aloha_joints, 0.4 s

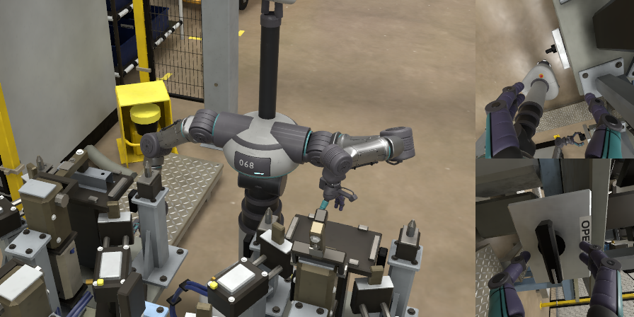R joints 157 121 -42 82 -107 65 -10, 242 -353 604, 100 0 1, -1 -8 100, 56, tips 0 -34 96, 8 33 97, -8 34 97. L joints 159 64 43 117 120 95 17, 258 260 907, 0 0 -100, 91 -42 0, 70, tips 0 41 96, 8 -40 97, -8 -40 97. Torso joints 160. Camera 1487 433 1931, -77 -27 -57, -33 94 1
[2.767, 1.122, 0.753, 2.040, 2.100, 1.661, 0.305, 0.84, 0.000, 0.041, 0.096, 0.008, -0.040, 0.097, -0.008, -0.040, 0.097, 2.743, 2.115, -0.740, 1.433, -1.867, 1.137, -0.174, 0.68, 0.000, -0.034, 0.096, 0.008, 0.033, 0.097, -0.008, 0.034, 0.097, 0.160]

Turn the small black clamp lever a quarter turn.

[2.767, 1.122, 0.753, 2.040, 2.100, 1.661, 0.305, 0.84, 0.000, 0.042, 0.096, 0.008, -0.040, 0.097, -0.008, -0.040, 0.097, 2.639, 2.101, -0.752, 1.460, -1.876, 1.245, -0.176, 0.93, 0.000, -0.046, 0.096, 0.008, 0.046, 0.097, -0.008, 0.046, 0.097, 0.160]
